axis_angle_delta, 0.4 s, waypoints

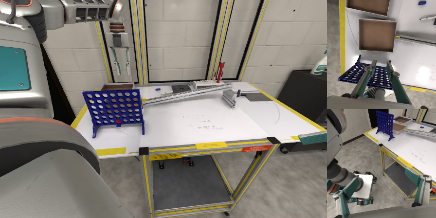R 435 -82 1157, -13 74 -66, 97 24 8, 144. L 510 651 1199, -1 2 -100, 70 -72 -2, 35. Camera 113 56 1410, 65 53 -55, 63 -78 0

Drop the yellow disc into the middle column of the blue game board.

right position: 0.0 0.0 0.0; gripper: 14.4
left position: 10.9 0.7 -11.3; rotation: 0.70 -0.72 -0.02 25.9
